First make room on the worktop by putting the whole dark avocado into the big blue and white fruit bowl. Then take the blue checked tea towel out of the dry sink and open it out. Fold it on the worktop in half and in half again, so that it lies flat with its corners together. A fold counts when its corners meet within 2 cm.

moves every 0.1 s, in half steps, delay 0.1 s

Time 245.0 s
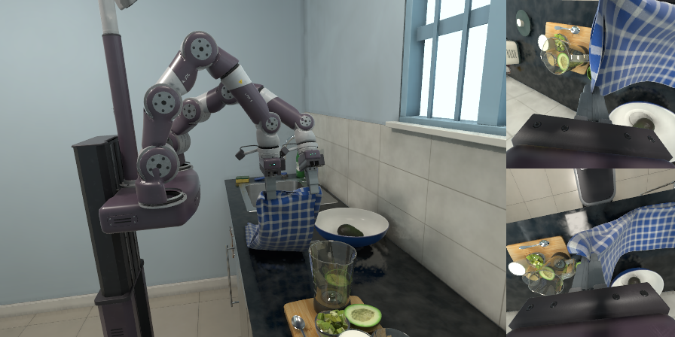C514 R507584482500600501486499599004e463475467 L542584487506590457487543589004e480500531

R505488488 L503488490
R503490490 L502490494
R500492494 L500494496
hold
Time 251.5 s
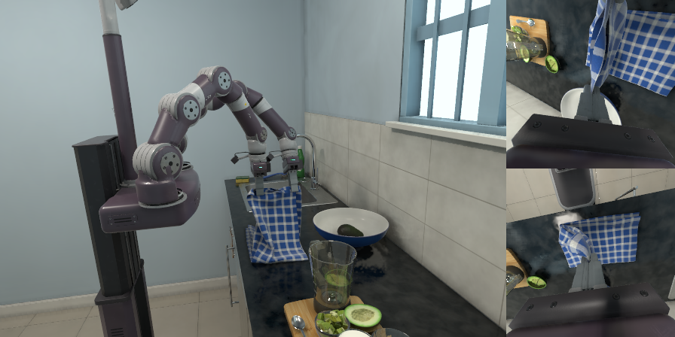C514 R499600540500600500486500599004e468493502 L533600544506590457487544589004e479501560

hold
hold
R498498498
hold
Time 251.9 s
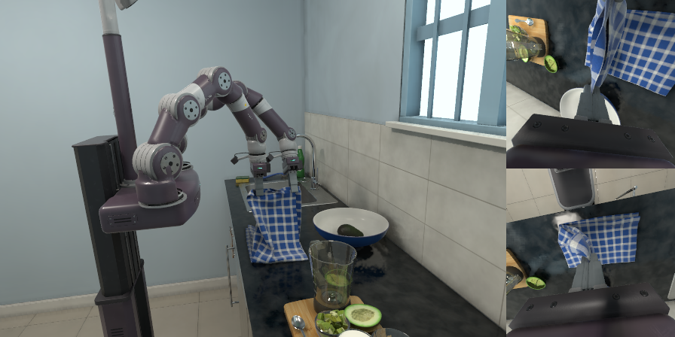C514 R498600540500600500486500599004e468493502 L533601544506590457487544589004e480501560

hold
hold
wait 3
R499494494500502500500 L499494494
R499488490 L497488488
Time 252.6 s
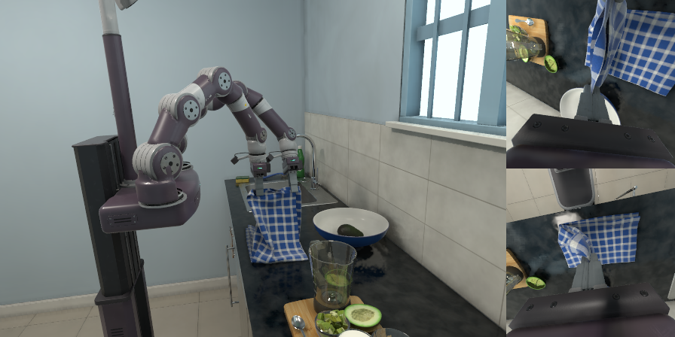C514 R499600540500600500486500599004e468493502 L533601544506590457487544589004e480501560

R499480484500504502500 L498482482
R502474478 L500478478
R502472472500504504500 L498474472
R501468466498506504500 L499472468
